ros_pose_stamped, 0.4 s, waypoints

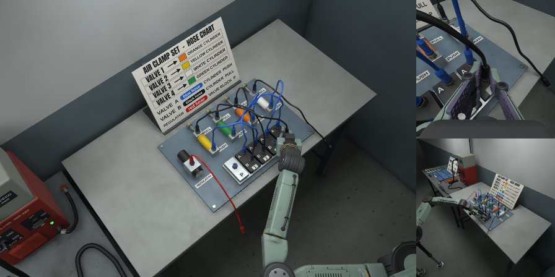R 816 80 935, 74 -34 -58, -42 -91 0, 14. Base. Camera 185 543 2236, 48 -12 -87, -32 -95 -5
pose: {position: {x: 0.8163, y: 0.0800, z: 0.9348}, orientation: {x: 0.869, y: -0.193, z: 0.445, w: 0.098}}
gripper: {position: 0.0135}
base: {forward: 0.0000, left: 0.0000, turn_left: 0.000}

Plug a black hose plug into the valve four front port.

pose: {position: {x: 0.8162, y: 0.0800, z: 0.9368}, orientation: {x: 0.873, y: -0.193, z: 0.438, w: 0.097}}
gripper: {position: 0.0000}
